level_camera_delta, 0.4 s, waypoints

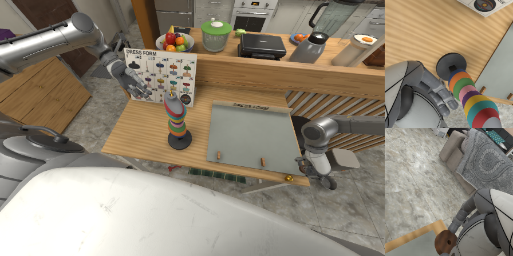R 512 606 140, 0 100 0, 39 0 -92, 20, tips 15 24 122, 18 73 124, 7 49 70, -11 46 62. L -182 355 387, 78 10 -62, 6 -99 -9, 27, tips 14 -24 135, 25 -68 137, 7 -66 137, -11 -43 72. Base. Camera 656, 0 86 52, 100 0 0

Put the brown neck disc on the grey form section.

R391404561500513500485t500505499i500496498m500499500r500500500 L499501500500500500501t500500500i500500500m500500500r500500500 B500500500
